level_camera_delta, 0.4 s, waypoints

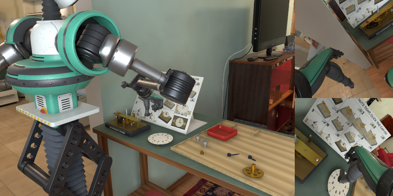R 4 459 1228, 4 100 2, 60 -4 80, 23, tips 16 19 108, 17 72 107, 6 43 73, -10 40 65, -21 39 58. L -455 449 1377, -1 100 0, -68 0 -73, 96, tips 15 12 123, 21 -106 124, 4 -106 125, -13 -107 122, -28 -104 102. Base. Camera 1390, -1 29 96, 100 5 0

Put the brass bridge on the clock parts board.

R368489593501518497504t501498499i500505501m500500502r500500501l500500502 L500500500 B500500500
